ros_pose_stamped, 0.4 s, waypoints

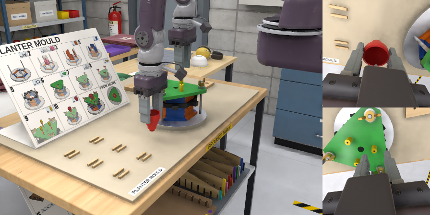R 431 -35 181, 0 -1 -100, 1 -100 1, 32. L 407 183 88, 0 0 -100, -1 -100 1, 49. Base. Camera -88 901 467, 50 -78 -38, -84 -54 0
right_pose: {position: {x: 0.4310, y: -0.0347, z: 0.1810}, orientation: {x: 1.000, y: 0.004, z: -0.001, w: 0.003}}
right_gripper: {position: 0.0321}
left_pose: {position: {x: 0.4069, y: 0.1831, z: 0.0884}, orientation: {x: 1.000, y: -0.003, z: -0.002, w: 0.003}}
left_gripper: {position: 0.0490}
base: {forward: 0.0000, left: 0.0000, turn_left: 0.000}

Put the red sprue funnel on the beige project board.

right_pose: {position: {x: 0.4339, y: -0.0311, z: 0.1809}, orientation: {x: 1.000, y: 0.004, z: 0.000, w: 0.001}}
left_pose: {position: {x: 0.4065, y: 0.1862, z: 0.0780}, orientation: {x: 1.000, y: -0.003, z: 0.003, w: 0.001}}
left_gripper: {position: 0.0393}
base: {forward: -0.0001, left: -0.0001, turn_left: 0.000}
